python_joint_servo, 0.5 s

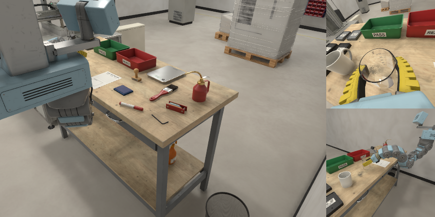R joints -54 24 -18 18 -58 -32 25, 511 667 999, 76 36 -54, 43 -90 0, 67. Torso joints 10. Base. Camera -185 -746 1555, 61 57 -55, 69 -72 3
arm.servo_j([-0.940, 0.412, -0.319, 0.316, -1.012, -0.561, 0.434])
arm.gripper.move(0.067)
torso.move(0.010)
base.move(0.000, 0.000, 0.000)

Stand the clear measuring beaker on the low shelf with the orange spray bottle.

arm.servo_j([-0.999, 0.419, -0.340, 0.338, -1.117, -0.594, 0.378])
arm.gripper.move(0.058)
